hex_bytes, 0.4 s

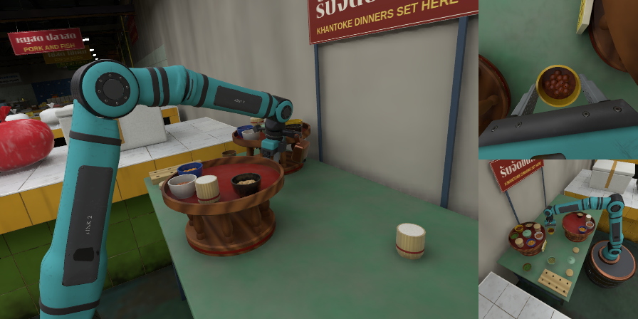R 70 381 1002, -18 98 10, 52 0 86, 77. Base. Camera 465, -4 31 95, 99 13 0

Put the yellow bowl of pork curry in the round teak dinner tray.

8906D12FE82C7F8751649800800800
